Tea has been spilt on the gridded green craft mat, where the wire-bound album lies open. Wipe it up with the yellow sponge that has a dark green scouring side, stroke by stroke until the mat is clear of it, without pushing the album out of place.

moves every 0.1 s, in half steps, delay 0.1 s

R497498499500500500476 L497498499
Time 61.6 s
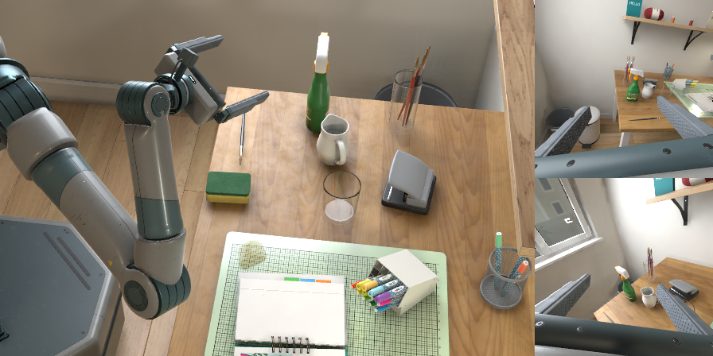C547 R496769570558533574563540433128e459823484 L442787681590534475484474405128e350826746

R499506503497502502500
R503518505493506507500
R511536510487510513500
R515554512481516519500
R520570516476520525500
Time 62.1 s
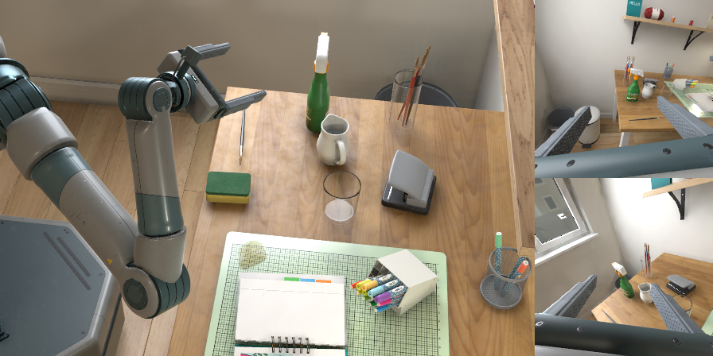C547 R498773571559539571559539429104e459821483 L442787681590534475484474405128e350826746

R519582519473522529500
R516592518472522530500
R514598517472522530500
R510600515473522529500
R502604515473522529500
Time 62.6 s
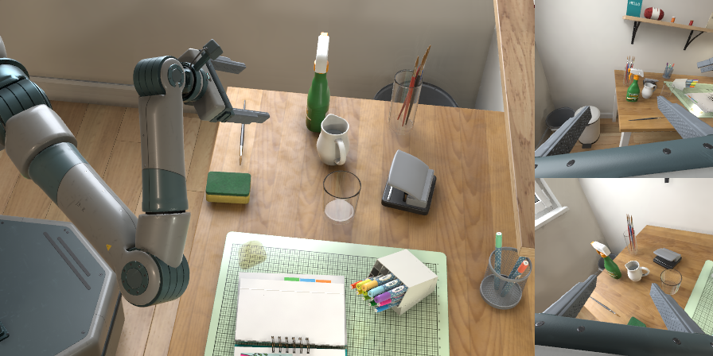C547 R502790575558562553540535415104e459809479 L442787681590534475484474405128e350826746

R494606513472522530500
R489606512472524530500
R480608510472524530500
R474610507472522530500
R464610504472522530500
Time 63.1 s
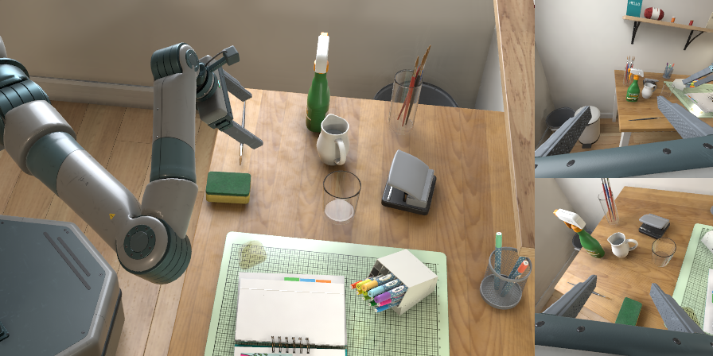C547 R501812578550581530519524405104e461791478 L442787681590534475484474405128e350826746

R457612504472522530500e530376547
R449610502473522529500e535384563
R442608502473520529500
R442594499478518526500
R448574497482514521500
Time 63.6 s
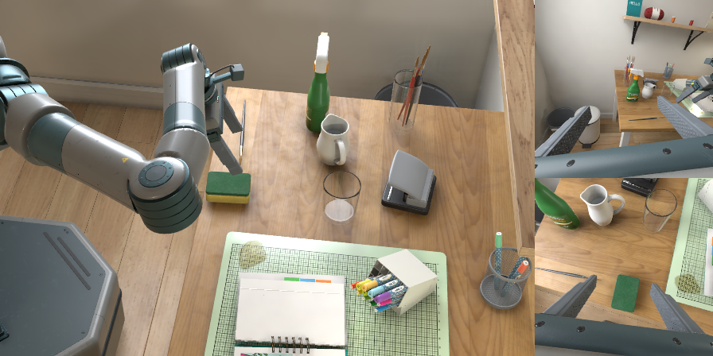C547 R492834578535593507501507400104e467767487 L442787681590535475484474405128e350826746

R463550498488510515500
R477526498
hold
hold
hold
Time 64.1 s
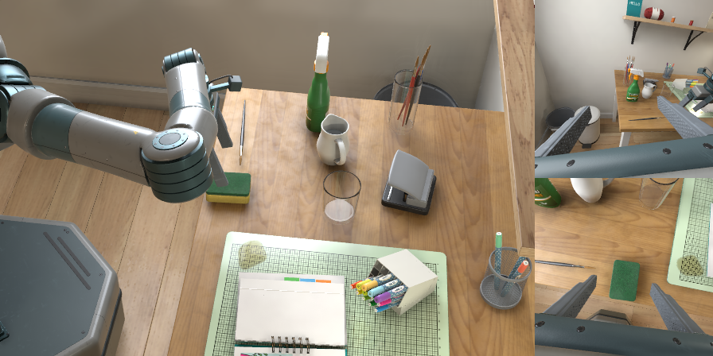C547 R487843578528596498495500400104e471758496 L442787681590534475484474405128e350826746

hold
hold
hold
hold
R497496499
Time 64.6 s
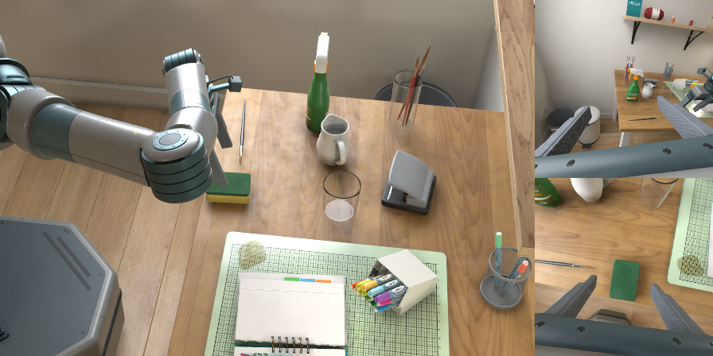C547 R487843578528596499495500400104e471759496 L442787681590534475484474405128e350826746

hold
hold
hold
R500512500
R503530501
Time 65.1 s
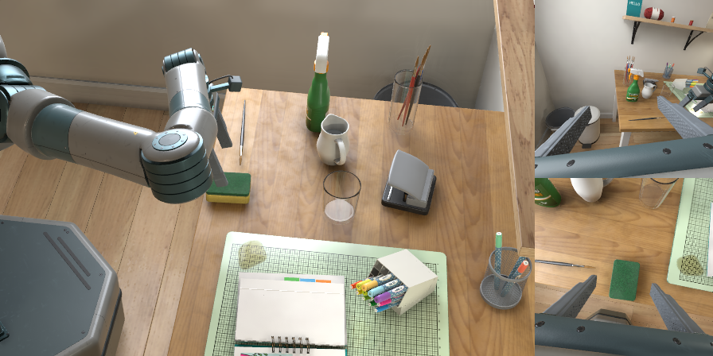C547 R487843578528596499495500400104e471759496 L442787681590534475484474405128e350826746

R507548500
R507556500
R507556500
R504552500
R503548501
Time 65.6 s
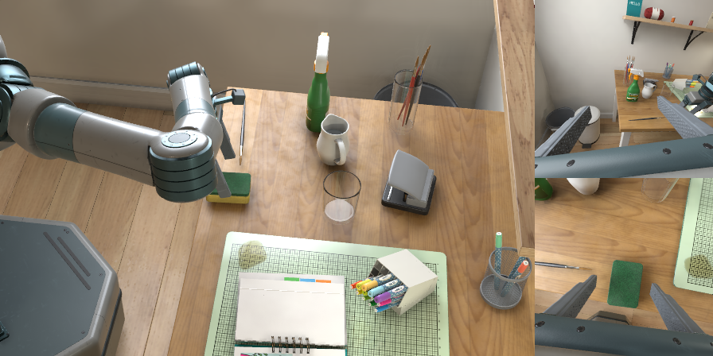C547 R488852578528596498495500400104e473761498 L442787681590535475484474405128e350826746

R502542499
R500528500
hold
hold
R497500499500500500460
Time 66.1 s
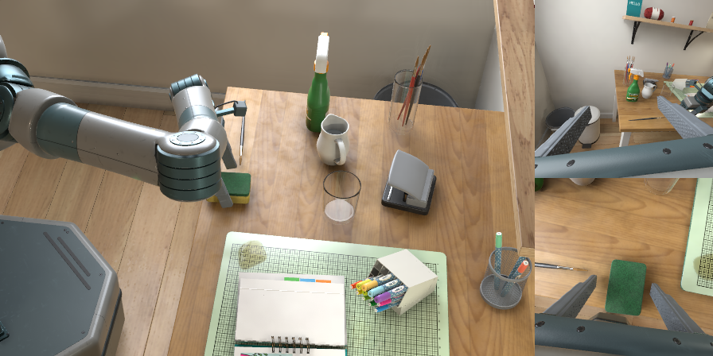C547 R489859578528596498495500400104e475763500 L442787681590535475484474405128e350826746

R497498499500500500460
R497498499500500500460
R498498501500500500481
hold
hold
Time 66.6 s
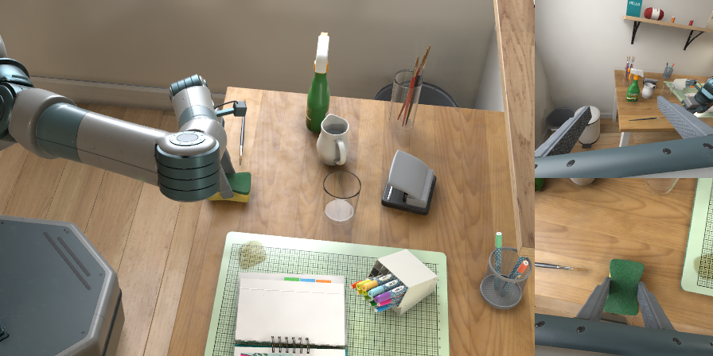C547 R489859578528596498495500400051e475763500 L442787681590534475484474405128e350826746

hold
hold
R502478492
R506460484
R520444468
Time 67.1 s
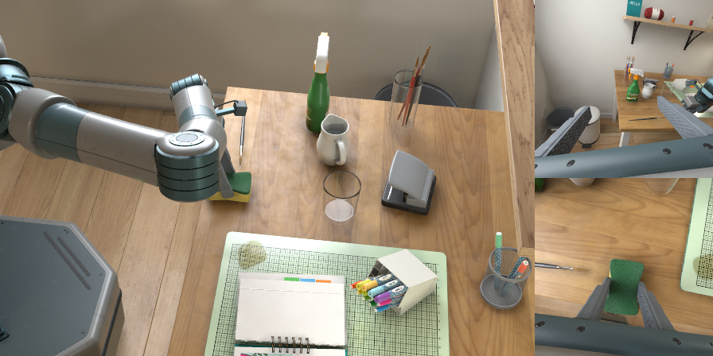C547 R489858577527596498495500400050e475763500 L442787681590534475484474405128e350826746

R530444450
R544458427500498500500
R556476410
R563492398e438708421
R568500390499498498500e435710442
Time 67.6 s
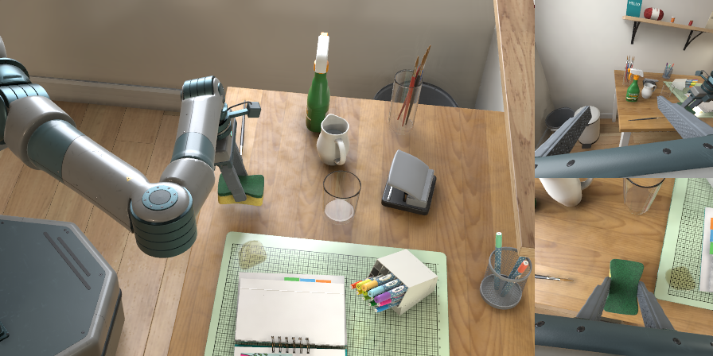C547 R497849565527596500496501400050e466778484 L442787681590534475483474405128e350826746

R565504390e438680466
R560504390497498499500
R551504406
R538502426e469544489
R524500452
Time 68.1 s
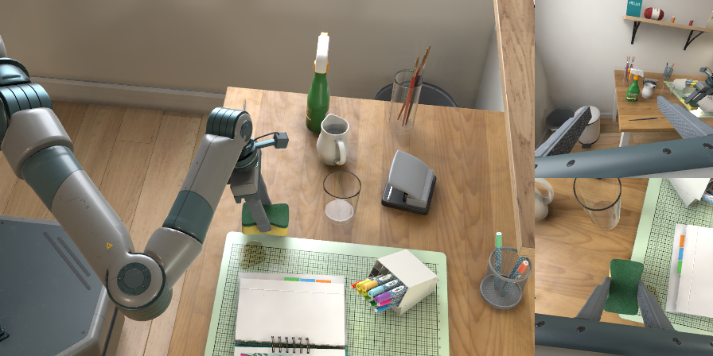C547 R510850546527596501498502400050e454813476 L442787681590534475484474405128e350826746

R512498474
L497498502
hold
hold
hold
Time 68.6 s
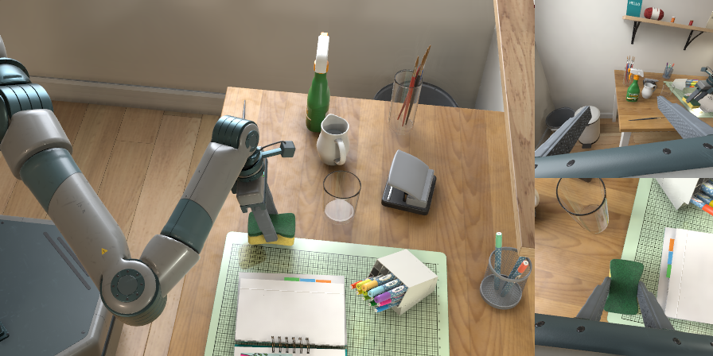C547 R512851541527596500498500400050e451816474 L442787681590534475484474405128e349826746

R511504481499500498500
R526512462
R537520443
R542524435
R530530443
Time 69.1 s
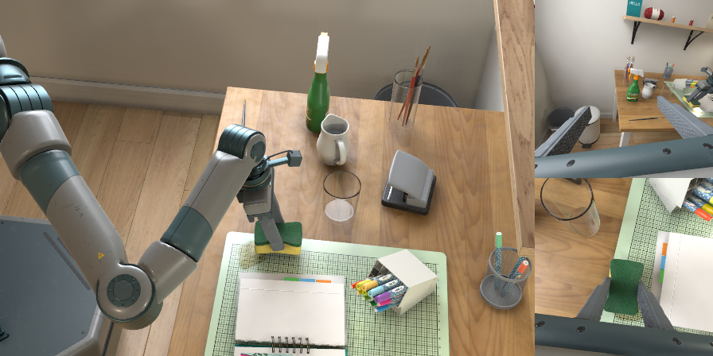C547 R517853535528596500498500400050e449819474 L442787681590534475484474405128e349826746

R509532459
R482528476e470516486
R459518488e465506479
R438508497e461502475
R423504499e457494473
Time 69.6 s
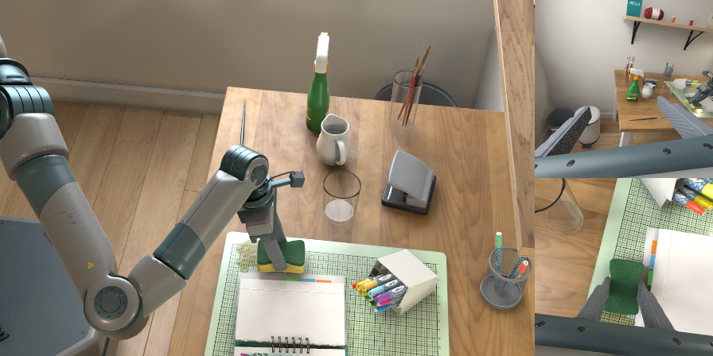C547 R516858529528596500498500400050e443824472 L442787682590534475484474405128e349826746

R416502502e455484470
R413502501e453488471
R411502502e453502478
R412502504
R418502509
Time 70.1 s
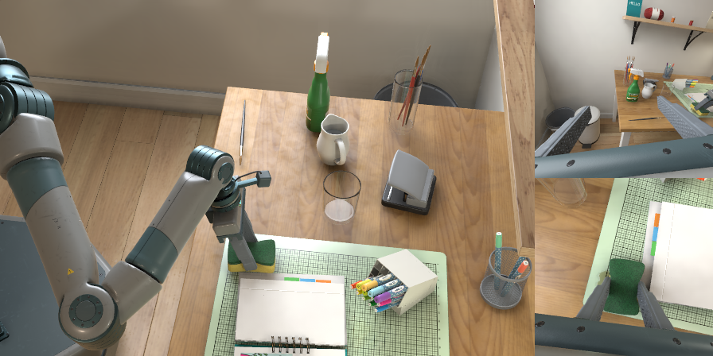C547 R500858529529596499498500400050e434823466 L442787682590534475484474405128e350826746

R431500518
R456500535
R482500547
R516500544
R545500530
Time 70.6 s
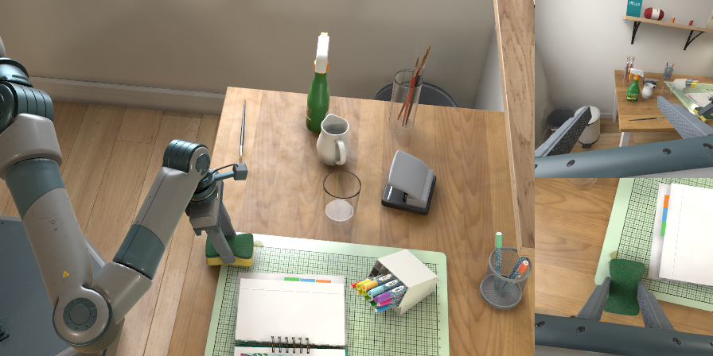C547 R491858534529596499498500400050e431825466 L442787681590534475484474405128e349826746

R565500516
R575500506
R578500503
R575496502e544454513
R560482509
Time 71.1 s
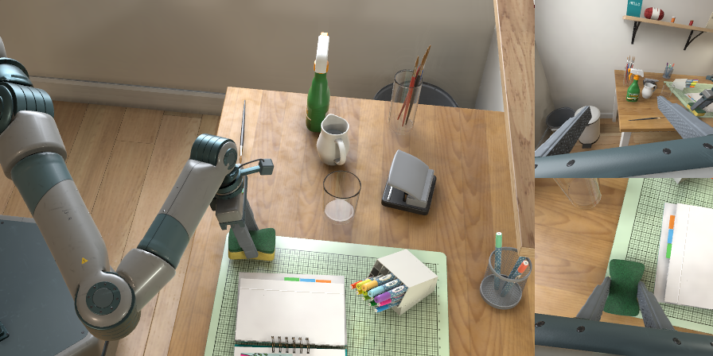C547 R504859537527596499498500400050e441818468 L442787682590534475484474405128e349826746

R541468519
R510462538 L497498499
R482464557
R456472576
R440478588
